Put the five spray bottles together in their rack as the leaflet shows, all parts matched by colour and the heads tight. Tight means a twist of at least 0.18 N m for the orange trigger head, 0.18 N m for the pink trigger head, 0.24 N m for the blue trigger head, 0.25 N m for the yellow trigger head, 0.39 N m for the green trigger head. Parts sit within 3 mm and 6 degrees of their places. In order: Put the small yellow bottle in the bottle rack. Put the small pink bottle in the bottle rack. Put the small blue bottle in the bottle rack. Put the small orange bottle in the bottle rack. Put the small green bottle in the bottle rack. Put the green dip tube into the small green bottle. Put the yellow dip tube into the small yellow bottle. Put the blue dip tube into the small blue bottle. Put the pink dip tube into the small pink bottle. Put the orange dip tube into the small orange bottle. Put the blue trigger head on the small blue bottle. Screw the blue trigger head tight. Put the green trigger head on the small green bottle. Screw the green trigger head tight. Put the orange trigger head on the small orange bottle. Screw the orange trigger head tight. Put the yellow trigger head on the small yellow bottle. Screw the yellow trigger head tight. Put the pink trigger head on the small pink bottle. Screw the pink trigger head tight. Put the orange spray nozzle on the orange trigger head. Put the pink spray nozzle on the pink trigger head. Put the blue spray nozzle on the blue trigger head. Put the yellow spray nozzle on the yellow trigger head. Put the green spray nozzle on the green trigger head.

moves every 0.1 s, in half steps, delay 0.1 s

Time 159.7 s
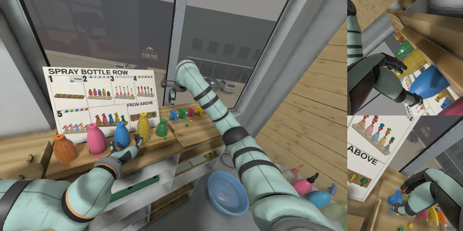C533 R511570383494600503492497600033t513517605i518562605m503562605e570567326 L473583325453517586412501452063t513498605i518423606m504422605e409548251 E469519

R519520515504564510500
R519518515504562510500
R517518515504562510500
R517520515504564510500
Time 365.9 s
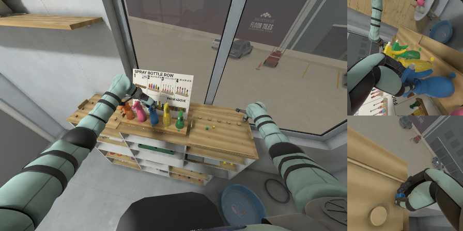C547 R627655383500600500565500576008t513529604i520549605m505550606e600599292 L472620373509594532403500525009t513472604i519451605m506450605e429586298 E494545

R485456474500498496500
R473460453502494494500i498494498
R460470431502492492500t500513496m500492497
R452480415502492490500t501514495i498493497m500491496
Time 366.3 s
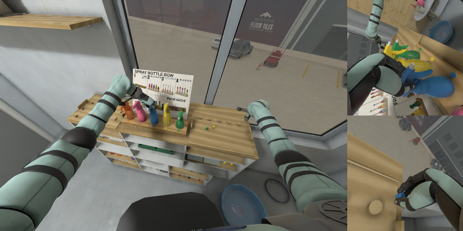C547 R624648378503600501563498577008t513529604i520549605m505550606e604604284 L472620373509594532403500525009t513472604i519451605m506450605e429586298 E494545

R448486405502490490500
R443488403502490490500 Lt506465480m498515493
R443488403502490490500e506528414
R444488403502490490500e504520416
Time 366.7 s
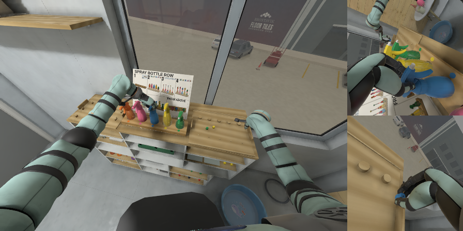C547 R614645358511599504557491581008t513529604i520549605m505550606e608613263 L472620373509594532403500525009t513472604i519451605m505450605e429586298 E494545

R443488403500490488500e498518418
R444488405500490488500e492516422
R440490410502490490500e488514426 Lt505469484i498522488m503510495
R430488432502490490500e479516451 Lt504474488i498519491m503509496
